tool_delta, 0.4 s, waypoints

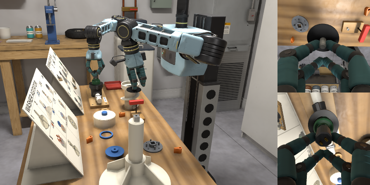R -231 410 1317, 1 100 0, 100 -1 1, 21, tips 19 -19 130, 19 18 130, -19 5 130, -19 -5 130. L 5 337 949, 20 98 5, -27 0 96, 6, tips 19 9 130, 19 -13 130, -19 -7 130, -19 4 130. Base. Camera 568, 1 37 93, 100 -2 0

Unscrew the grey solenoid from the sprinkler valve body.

R500507498501500460485t500525488i500463477m500465473r500535471 L500500500500500500494t500488495i500520490m500520489r500481488 B500500500
